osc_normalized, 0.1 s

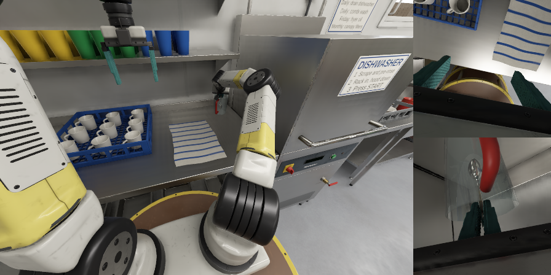R 905 -429 134, 69 -33 -64, 43 90 0, 8. L 510 53 385, 0 0 -100, 0 -100 0, 110. Camera -52 -26 516, 77 -23 -60, -29 -96 0

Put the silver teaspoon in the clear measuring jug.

[0.015, -0.008, -0.031, 0.019, 0.032, -0.001, 0.64, 0.000, 0.000, 0.000, 0.000, 0.000, 0.000, -1.00]
